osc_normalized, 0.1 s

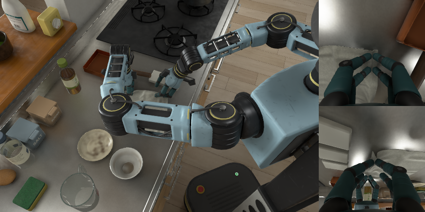R 437 249 42, 19 46 -87, -92 38 0, 0, tips 18 -2 131, 19 13 132, -19 26 131, -19 -26 131. L 511 376 16, 0 0 -100, 88 -47 0, 1, tips 19 9 131, 19 -8 131, -19 -9 131, -19 9 131. Camera -155 494 895, 51 -21 -83, -37 -93 0

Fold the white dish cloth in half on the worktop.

[0.000, 0.000, 0.000, 0.000, 0.000, 0.000, 1.00, 0.000, 0.000, 0.000, 0.000, 0.000, 0.000, 0.000, 0.000, 0.000, 0.000, 0.000, 0.000, -0.004, -0.001, 0.026, 0.005, -0.001, -0.007, 1.00, 0.000, 0.000, 0.000, 0.000, 0.000, 0.000, 0.000, 0.000, 0.000, 0.000, 0.000, 0.000]
